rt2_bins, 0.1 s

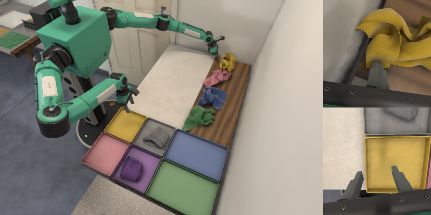R 436 -145 133, 17 3 -98, 17 -99 0, 60. L 778 692 16, 56 11 -82, 20 -98 1, 0. Base. Camera 894 -695 1013, -26 56 -79, 91 42 0

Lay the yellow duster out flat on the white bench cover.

0 128 128 128 128 128 128 117 128 128 129 129 128 129 255 128 128 128
